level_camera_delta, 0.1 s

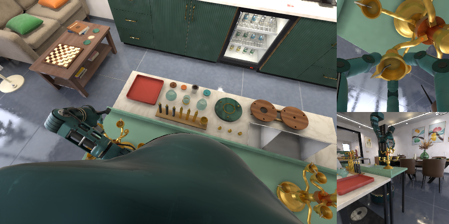R -345 674 261, -1 100 -2, -20 -2 -98, 40, tips 0 -28 152, 23 13 152, -25 15 153. Base. Camera 1719, 0 89 46, 100 0 0

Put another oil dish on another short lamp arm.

R501501501500500500485t499513495i485495494m517487492 B500500500
